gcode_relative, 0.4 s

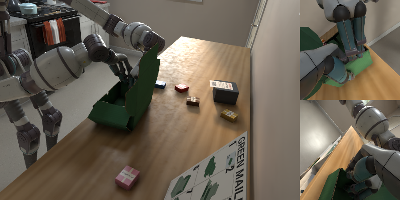R 648 61 949, 32 20 -93, -1 98 20, 0, tips 20 50 153, 30 64 155, 6 61 154. L 709 70 894, 0 -1 -100, 5 100 -1, 14, tips 23 -46 153, 30 -82 156, 5 -79 154. Base. Camera 1086 -780 1416, -29 80 -52, 92 38 7

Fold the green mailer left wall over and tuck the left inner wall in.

T1 G91 G1 X0.3 Y-1.4 Z10.7 A0.0 B0.0 C0.0 S0.6
T2 G91 G1 X0.0 Y0.0 Z0.0 A0.0 B0.0 C0.0 S0.2
M100 (base) 0.1 -0.2 0.0
